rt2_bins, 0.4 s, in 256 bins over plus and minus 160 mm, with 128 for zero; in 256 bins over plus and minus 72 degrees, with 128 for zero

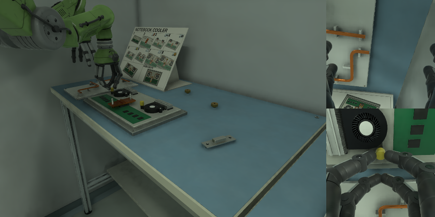R 455 67 42, 0 0 -100, -100 0 0, 9, tips 19 -12 146, 18 13 146, -18 6 145, -18 -5 146. L 460 317 108, 0 0 -100, -12 99 0, 126, tips 18 74 146, 18 -74 147, -18 -73 147, -18 74 146. Base. Camera 89 -707 283, 59 70 -39, 76 -65 -1

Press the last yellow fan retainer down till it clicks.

0 128 128 128 128 128 128 224 128 120 131 128 139 132 128 138 132 128 118 132 128 128 128 128 128 128 0 128 128 128 128 128 128 128 128 128 128 128 128 128 128 128
